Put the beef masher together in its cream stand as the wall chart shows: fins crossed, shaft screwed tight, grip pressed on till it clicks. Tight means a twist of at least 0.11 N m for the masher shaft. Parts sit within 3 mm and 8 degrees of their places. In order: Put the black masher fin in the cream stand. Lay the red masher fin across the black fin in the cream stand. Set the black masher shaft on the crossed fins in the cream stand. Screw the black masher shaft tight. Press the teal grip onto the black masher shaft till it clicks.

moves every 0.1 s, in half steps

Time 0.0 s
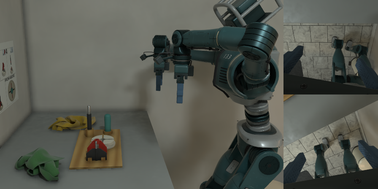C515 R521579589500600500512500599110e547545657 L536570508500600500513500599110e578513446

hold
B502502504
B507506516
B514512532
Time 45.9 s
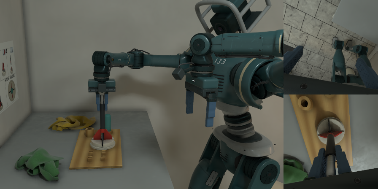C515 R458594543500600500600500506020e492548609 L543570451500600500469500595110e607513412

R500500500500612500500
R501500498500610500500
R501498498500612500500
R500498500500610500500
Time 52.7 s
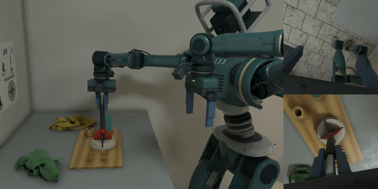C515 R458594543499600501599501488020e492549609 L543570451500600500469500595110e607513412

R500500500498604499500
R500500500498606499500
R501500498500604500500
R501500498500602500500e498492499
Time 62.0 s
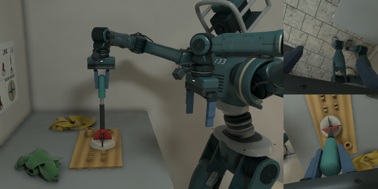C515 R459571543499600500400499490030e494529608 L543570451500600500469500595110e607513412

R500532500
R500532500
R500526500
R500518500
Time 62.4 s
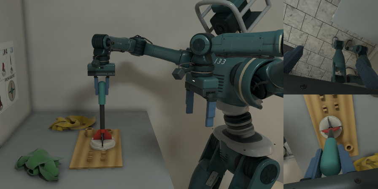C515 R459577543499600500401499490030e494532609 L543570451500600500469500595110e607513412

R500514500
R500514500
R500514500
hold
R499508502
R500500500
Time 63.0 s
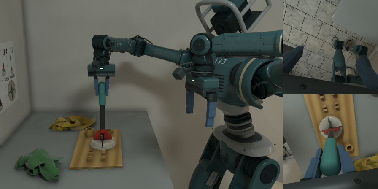C515 R459578543500600500401500490030e494532609 L543570451500600500469500595110e607513412

R500494500
R500490500
R500490500
hold
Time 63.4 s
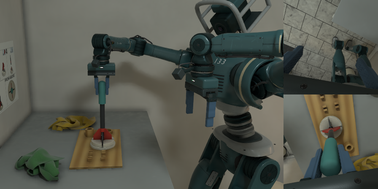C515 R459577543500600500401500490030e494532609 L543570451500600500469500595110e607513412

hold
hold
R500504500
R498508499
R498508499
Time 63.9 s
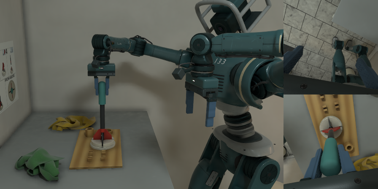C515 R459577543500600500401500490030e494532609 L543570451500600500469500595110e607513412

R500504500
hold
R499504502500500500532
hold
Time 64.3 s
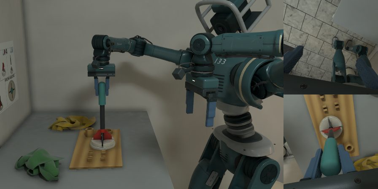C515 R459578543500600500401500490035e494532609 L543570451500600500469500595110e607513412

R500502500
hold
hold
hold
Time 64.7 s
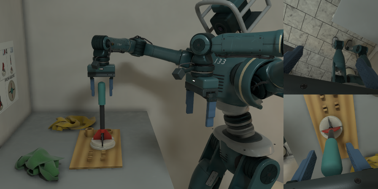C515 R459578543500600500401500490062e494532609 L543570451500600500469500595110e607513412

R500498500
R500484500
R500468500
R500446500
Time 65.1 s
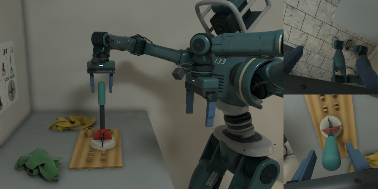C515 R459573543500600500400500490062e494531608 L543570451500600500469500595110e607513412

R504432501
R509426508e511460498
R515434520500498500500e518454512
R530458545500496500500e526466547
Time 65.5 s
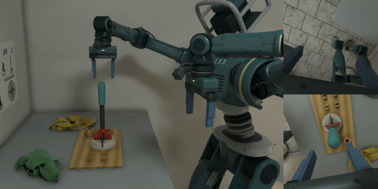C515 R461558546500600500401500489062e496523609 L543570451500600500469500595110e607513412

R545484565500496500500e532478573
R548496572500496500500e535490580
R545500565500496500500
R533500547501496498500
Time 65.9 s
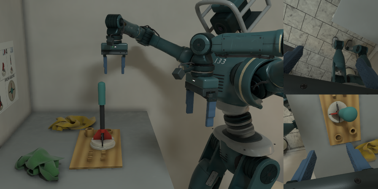C515 R471557561499600499401499486062e503520624 L543570451500600500469500595110e607513412

R522500532
R510500514
R502500504500500500500
R500500500
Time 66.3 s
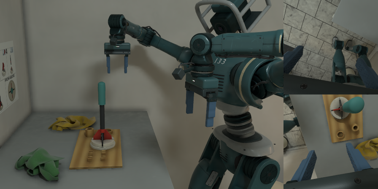C515 R473557564499600500401499485062e505521629 L543570451500600500469500595110e607513412

hold
hold
hold
hold
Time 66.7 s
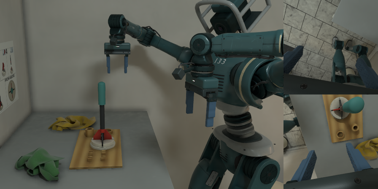C515 R473557564499600500401499485062e505521629 L543570451500600500469500595110e607513412

hold
hold
hold
hold
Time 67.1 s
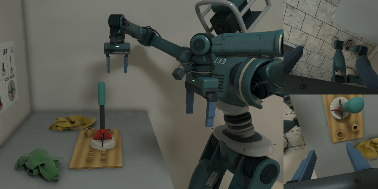C515 R473557564499600500401499485062e505521629 L543570451500600500469500595110e607513412

done
